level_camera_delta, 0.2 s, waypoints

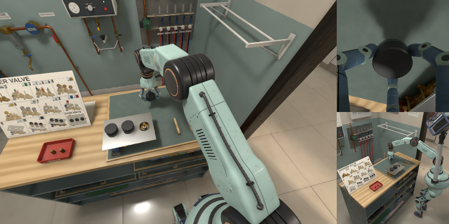R -105 584 577, 0 100 -1, 18 -1 -98, 49, tips 0 -33 146, 28 17 146, -27 15 145. Base. Head -17 52. Camera 669, 0 78 62, 100 0 0

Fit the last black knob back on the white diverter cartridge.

R498443490500500500485t500525490i469481483m530483484 B500500500
